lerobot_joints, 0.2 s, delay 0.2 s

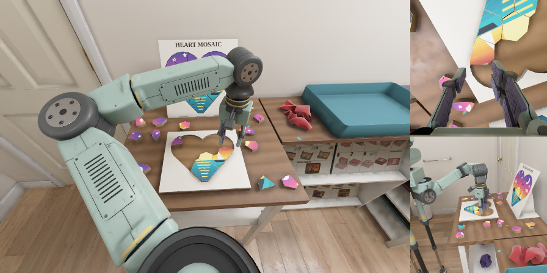R joints -44 105 73 119 69 97 127, 600 -127 917, 0 0 -100, 44 90 0, 45. Torso joints 585. Base. Head -5 46. Camera 236 -7 1316, 69 -6 -72, -9 -100 0
{"j1.pos": -43.8, "j2.pos": 104.7, "j3.pos": 73.0, "j4.pos": 118.9, "j5.pos": 68.6, "j6.pos": 97.2, "j7.pos": 127.5, "grip.pos": 37, "t1.pos": 585.2, "forward.pos": 0.0, "left.pos": 0.0, "turn_left.pos": 0.0, "pan.pos": -5.2, "tilt.pos": 45.9}

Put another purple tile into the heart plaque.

{"j1.pos": -35.4, "j2.pos": 110.4, "j3.pos": 80.6, "j4.pos": 107.7, "j5.pos": 67.9, "j6.pos": 92.3, "j7.pos": 89.9, "grip.pos": 37, "t1.pos": 585.6, "forward.pos": 0.0, "left.pos": 0.0, "turn_left.pos": 0.0, "pan.pos": -5.3, "tilt.pos": 45.8}
